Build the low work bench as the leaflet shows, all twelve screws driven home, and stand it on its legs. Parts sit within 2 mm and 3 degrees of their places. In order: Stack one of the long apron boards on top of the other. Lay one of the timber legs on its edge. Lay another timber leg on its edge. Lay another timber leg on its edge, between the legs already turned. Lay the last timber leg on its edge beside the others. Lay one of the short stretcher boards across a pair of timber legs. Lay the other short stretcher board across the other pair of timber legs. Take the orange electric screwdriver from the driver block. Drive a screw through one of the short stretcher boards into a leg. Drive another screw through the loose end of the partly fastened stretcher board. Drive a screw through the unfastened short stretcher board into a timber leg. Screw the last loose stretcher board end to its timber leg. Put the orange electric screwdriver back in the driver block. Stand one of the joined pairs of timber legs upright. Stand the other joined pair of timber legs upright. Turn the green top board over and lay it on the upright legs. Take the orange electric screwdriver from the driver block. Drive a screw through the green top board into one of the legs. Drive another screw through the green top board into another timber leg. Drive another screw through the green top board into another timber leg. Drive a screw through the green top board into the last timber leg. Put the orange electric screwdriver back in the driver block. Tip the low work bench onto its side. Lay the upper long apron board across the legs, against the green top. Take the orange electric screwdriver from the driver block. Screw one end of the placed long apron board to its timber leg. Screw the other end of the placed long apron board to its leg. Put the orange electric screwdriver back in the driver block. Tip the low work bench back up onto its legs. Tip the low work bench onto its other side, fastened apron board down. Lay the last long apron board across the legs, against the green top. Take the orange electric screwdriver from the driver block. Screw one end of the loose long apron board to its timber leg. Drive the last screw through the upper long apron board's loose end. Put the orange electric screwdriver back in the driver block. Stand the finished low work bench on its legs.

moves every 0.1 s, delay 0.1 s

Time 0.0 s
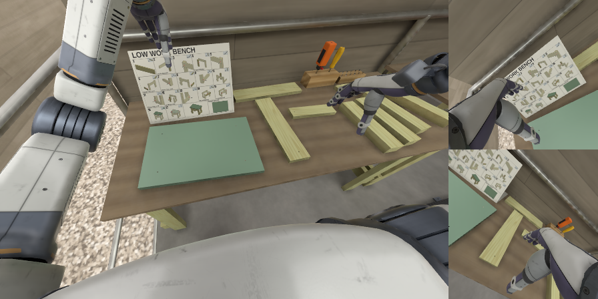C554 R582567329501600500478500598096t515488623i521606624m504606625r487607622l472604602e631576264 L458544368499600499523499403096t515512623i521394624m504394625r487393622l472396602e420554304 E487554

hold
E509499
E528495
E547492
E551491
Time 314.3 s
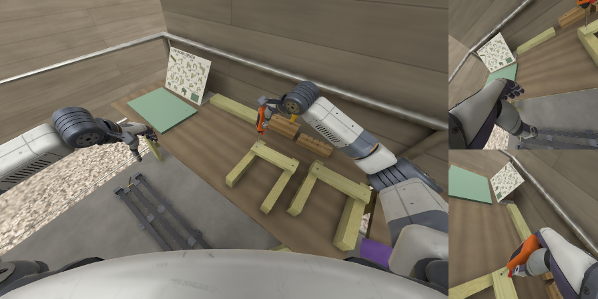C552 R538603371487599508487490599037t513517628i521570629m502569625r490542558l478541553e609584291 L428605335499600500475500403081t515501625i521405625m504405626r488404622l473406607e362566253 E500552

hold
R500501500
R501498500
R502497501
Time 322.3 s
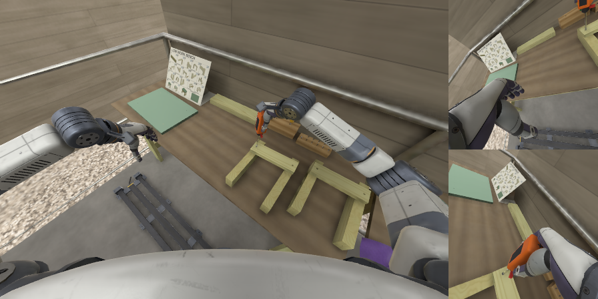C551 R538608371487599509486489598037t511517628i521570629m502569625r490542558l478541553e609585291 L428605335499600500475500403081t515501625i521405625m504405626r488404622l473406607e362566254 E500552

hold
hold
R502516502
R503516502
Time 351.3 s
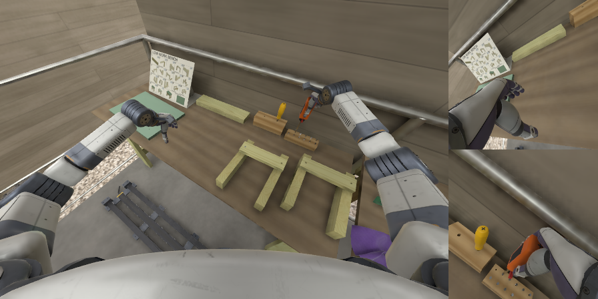C552 R603618409491598515540490591038t512516628i521569629m502568625r490542558l478541553e606579296 L435626375499600500482500402084t515502625i521404626m504404625r488403622l473404607e384588282 E500552

hold
R500503500
R500500499
R500498500
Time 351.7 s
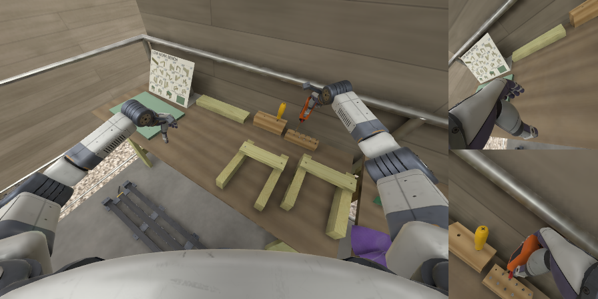C552 R603618408491598515540490591038t512516628i521569629m502568625r490542558l478541553e606579296 L435626375499600500482499402084t515502625i521404626m504404625r488403622l473404607e384588282 E500552

R500496500
R500494500
R500492500
R500489499
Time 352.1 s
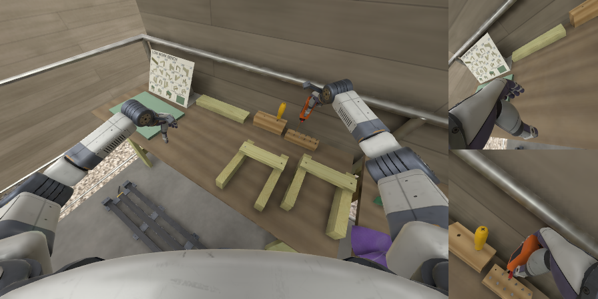C552 R603617408491599515540490591038t512516628i521569629m502568625r490542558l478541553e606579295 L435626374499600500482499402084t515502625i521404626m504404625r488403622l473404607e384588282 E500552

R500487499
R500485499
R500484500
R500484500
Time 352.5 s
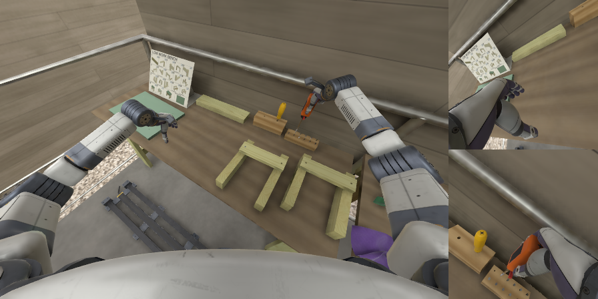C552 R603612408491598515540490591038t512516628i521569629m502568625r490542558l478541553e607578295 L435626374499600500482499402084t515502625i521404626m504404625r488403622l473404607e384588282 E500552

R500484500
R499478499
R499470499
R499468498
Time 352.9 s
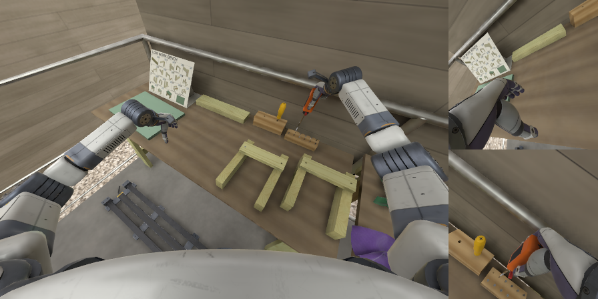C552 R603605408491598515540490591038t512516628i521569629m502568625r490542558l478541553e608575296 L435626374499600500482499402084t515502625i521404626m504404625r488403622l473404607e384588282 E500552

R499471498e504486501
R500482498
R500492499
hold
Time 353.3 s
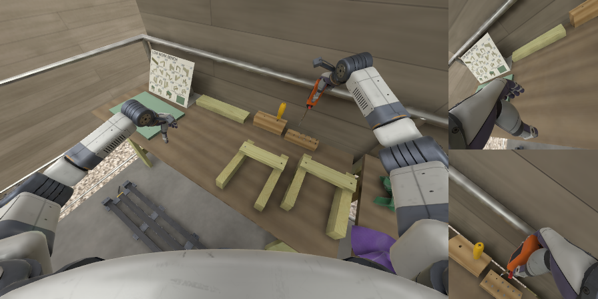C552 R603596407491598515540490591038t512516628i521569629m502568625r490542558l478541553e609570297 L435626375499600500482499402084t515502625i521404626m504404625r488403622l473404607e384588282 E500552

hold
hold
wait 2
R497497495500498500500
R492494489500497499500
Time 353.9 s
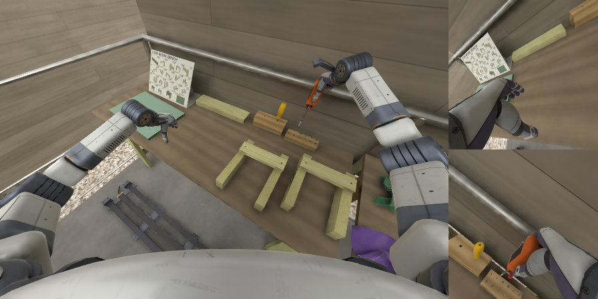C552 R603596407491599515540490591038t512516628i521569629m502568625r490542558l478541553e609570297 L435626374499600500482499402084t515502625i521404626m504404625r488403622l473404607e384588282 E500552

R485491479500494499500
R479491470500491499500
R474492460500487500500
R472495454499485500500
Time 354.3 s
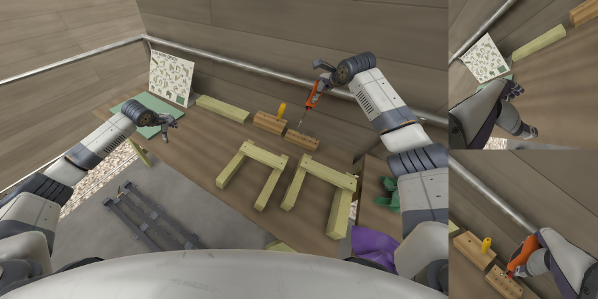C552 R599594402491599515534489593038t512516628i521569629m502568625r490542558l478541553e614572291 L435626374499600500482499402084t515502625i521404626m504404625r488403622l473404607e384588281 E500552

R471494451499485500500
R469493451499484501500
R469492451500484501500
R470493451499484501500e519492472
